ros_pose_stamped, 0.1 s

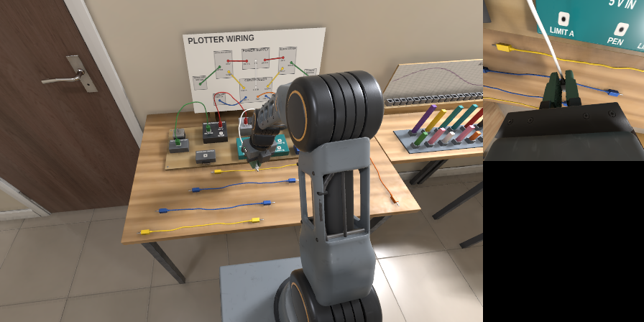R 500 57 70, 7 12 -99, 32 -94 -9, 11. Base. Head -7 52. Camera 15 158 693, 62 -7 -78, -11 -99 0
pose: {position: {x: 0.5002, y: 0.0572, z: 0.0695}, orientation: {x: -0.985, y: -0.161, z: -0.044, w: 0.052}}
gripper: {position: 0.0108}
base: {forward: 0.0000, left: 0.0000, turn_left: 0.000}
head: {pan: -0.114, tilt: 0.899}

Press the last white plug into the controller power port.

pose: {position: {x: 0.5099, y: 0.0404, z: 0.0929}, orientation: {x: -0.971, y: -0.176, z: -0.029, w: 0.162}}
gripper: {position: 0.0000}
